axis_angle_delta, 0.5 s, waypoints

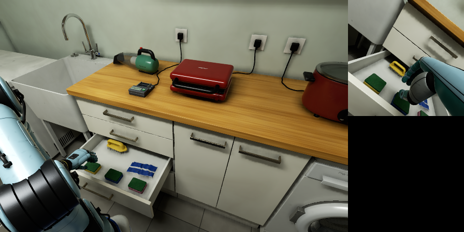R 695 26 190, 23 -19 -96, 75 -59 30, 21, tips 18 36 148, 25 75 149, 5 76 149, -15 76 144, -33 79 130. Camera -63 -197 1000, 73 -29 -62, -38 -92 -2

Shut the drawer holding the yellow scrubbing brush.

position: 1.1 13.6 -1.5; rotation: -0.57 -0.67 -0.47 14.2; gripper: 2.2; thumb: 0.0 0.0 0.0; index: 0.1 0.0 0.0; middle: 0.0 0.0 0.0; ring: 0.0 0.0 0.0; little: 0.0 0.0 0.0
